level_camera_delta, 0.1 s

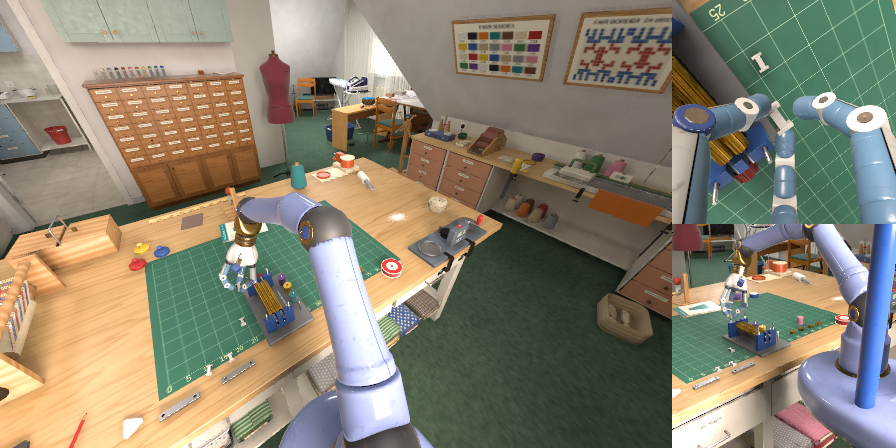R -306 609 502, -27 92 -29, -89 -12 44, 24, tips 0 -20 146, 15 8 144, -19 12 146. Camera 750, 0 60 80, 100 0 0

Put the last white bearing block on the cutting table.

R483506466501500501483t500506497i497498498m507494497
